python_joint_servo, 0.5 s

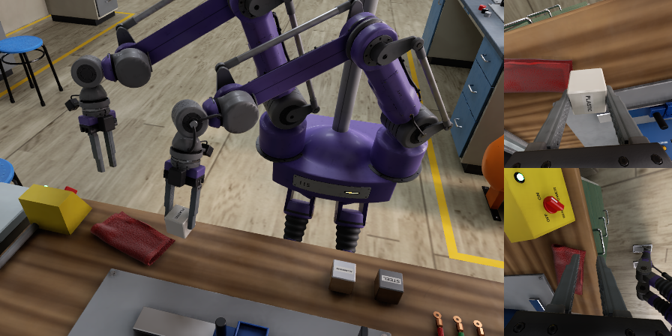R joints 60 18 114 22 85 -134, 272 -581 123, 23 10 -97, -93 31 -19, 26. L joints -56 36 107 -22 72 50, 386 -336 101, 33 -5 -94, 16 99 1, 50. Torso joints 278. Camera 940 -48 738, -76 -17 -62, -24 97 3
right.servo_j([1.053, 0.310, 1.985, 0.384, 1.478, -2.340])
right.gripper.move(0.026)
left.servo_j([-0.976, 0.627, 1.869, -0.381, 1.265, 0.865])
left.gripper.move(0.050)
torso.move(0.278)

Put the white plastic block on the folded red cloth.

left.servo_j([-1.044, 0.951, 1.689, -0.378, 1.254, 0.818])
left.gripper.move(0.040)
